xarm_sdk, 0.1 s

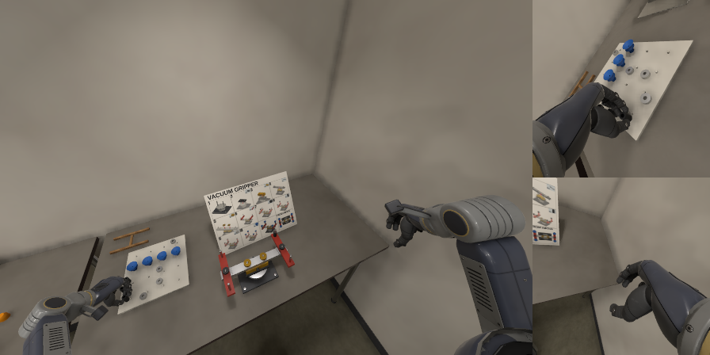R 393 -390 369, 0 0 -100, 92 -39 0, 44, tips 15 18 124, 24 76 125, 6 76 125, -10 40 66, -22 39 59. L 406 513 38, 0 0 -100, -99 17 0, 11, tips 15 -33 124, 23 -58 126, 6 -59 125, -10 -40 66, -21 -39 59. Base. Camera 119 -6 804, 79 -5 -61, -7 -100 0
right.set_servo_cartesian([393.2, -390.1, 369.0, 179.9, 0.0, 67.1])
right.set_gripper_position(387)
right.move_thumb(14.6, 17.6, 124.2)
right.move_index(23.9, 76.4, 125.2)
right.move_middle(6.3, 76.2, 125.4)
right.move_ring(-9.8, 40.1, 65.9)
right.move_little(-21.5, 38.8, 59.3)
left.set_servo_cartesian([406.3, 512.6, 38.0, 179.9, 0.0, -99.8])
left.set_gripper_position(97)
left.move_thumb(14.9, -32.6, 124.5)
left.move_index(23.4, -58.5, 125.5)
left.move_middle(6.0, -58.7, 125.2)
left.move_ring(-10.0, -40.0, 65.9)
left.move_little(-21.0, -38.8, 59.3)
base.move(0.0, 0.0, 0.0)

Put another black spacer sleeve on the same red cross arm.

right.set_servo_cartesian([393.3, -389.8, 369.1, 180.0, 0.0, 67.1])
right.set_gripper_position(391)
right.move_thumb(14.7, 17.6, 124.2)
right.move_index(23.9, 76.4, 125.1)
right.move_middle(6.3, 76.9, 124.9)
right.move_ring(-9.9, 40.2, 65.9)
right.move_little(-21.3, 38.7, 59.3)
left.set_servo_cartesian([406.3, 512.7, 37.8, 179.9, 0.0, -99.8])
left.set_gripper_position(0)
left.move_thumb(15.9, -39.4, 122.9)
left.move_index(22.7, -55.3, 124.5)
left.move_middle(6.5, -57.4, 124.3)
left.move_ring(-10.0, -40.0, 62.9)
left.move_little(-21.0, -38.8, 56.4)
